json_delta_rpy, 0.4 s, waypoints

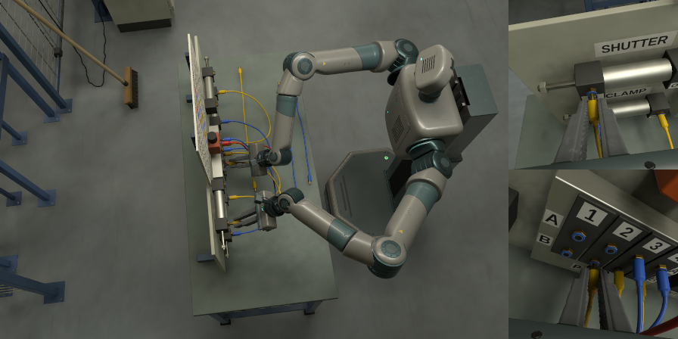R 778 32 979, 72 -26 -65, 0 -93 37, 14. L 775 330 1135, 72 0 -70, 0 -100 0, 14. Base. Camera 706 783 2715, -1 -38 -93, -99 11 -4

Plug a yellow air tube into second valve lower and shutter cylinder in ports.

{"right": {"position": {"x": 5.4, "y": 1.3, "z": -0.1}, "rotation": {"roll": 0.0, "pitch": 0.1, "yaw": 0.1}, "grip": 0.00}, "left": {"position": {"x": 5.1, "y": -0.6, "z": 0.1}, "rotation": {"roll": 0.0, "pitch": 0.0, "yaw": -0.1}, "grip": 0.00}, "base": {"forward": -0.1, "left": 0.0, "turn_left": 0.0}}
